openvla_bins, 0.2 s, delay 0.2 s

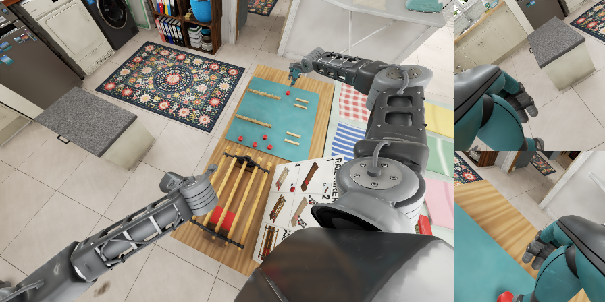R 374 -405 874, 1 42 91, 14 -90 42, 43, tips 15 18 124, 24 76 125, 6 75 125, -10 40 66. L -170 125 550, -8 39 92, 92 38 -8, 28, tips 15 -25 124, 24 -68 125, 6 -68 125, -10 -40 66. Base. Camera 1588, 0 -42 -91

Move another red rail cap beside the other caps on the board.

128 128 128 128 128 128 113 128 128 128 128 128 128 128 128 128 128 128 128 128 128 128 128 128 128 73 128 128 128 128 128 128 128 128 128 128 128 128 128 128 128
